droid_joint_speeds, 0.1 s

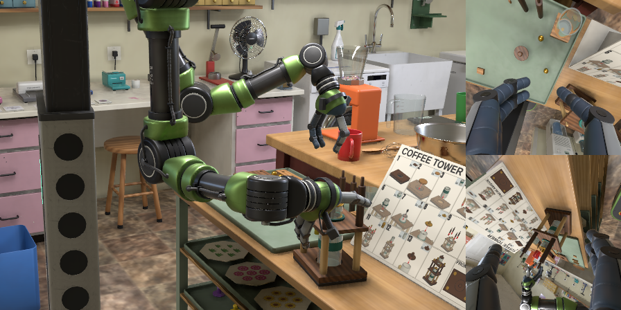R joints 71 -6 104 82 -88 133, 379 -442 226, 57 54 -62, -81 22 -55, 126, tips 0 -75 146, 12 74 147, -12 74 147. L joints -17 20 97 29 -89 139, 574 18 253, -1 1 -100, 42 -91 -1, 41, tips 0 30 145, 12 -28 146, -12 -29 147. Torso joints 710. Base. Camera -198 -1606 725, 28 92 -27, 96 -29 2

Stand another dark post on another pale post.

[0.00, 0.00, 0.00, 0.00, 0.00, 0.00, 0.00, 0.000, 0.000, 0.000, 0.000, 0.000, 0.000, 0.000, 0.000, 0.000, 0.33, 0.12, -0.36, -0.03, 0.26, -0.06, 0.68, 0.000, 0.000, 0.000, 0.000, 0.000, 0.000, 0.000, 0.000, 0.000, 0.000, 0.000, 0.000, 0.00]
